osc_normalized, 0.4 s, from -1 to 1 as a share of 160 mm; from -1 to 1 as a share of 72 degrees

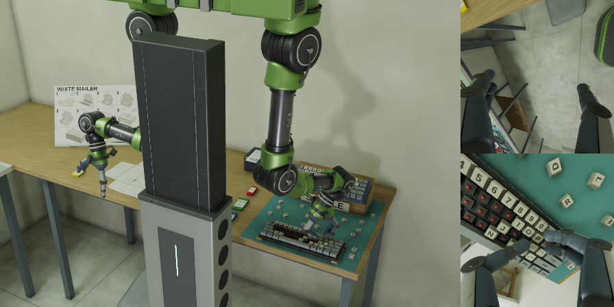R 301 -287 836, 5 -4 -100, 71 -70 7, 20, tips 0 -19 129, 12 18 131, -12 18 131. L 46 524 976, -4 36 -93, -27 -90 -33, 126, tips 0 75 145, 12 -74 147, -12 -74 147. Base. Camera -1126 -686 1933, 78 42 -47, 47 -88 0

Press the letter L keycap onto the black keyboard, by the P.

[0.049, -0.051, 0.002, -0.012, -0.006, 0.000, 0.69, 0.000, 0.000, 0.000, 0.000, 0.000, 0.000, 0.000, 0.000, 0.000, 0.000, 0.000, 0.000, 0.000, 0.000, 0.000, -1.00, 0.000, 0.000, 0.000, 0.000, 0.000, 0.000, 0.000, 0.000, 0.000, 0.000, 0.000, 0.000]
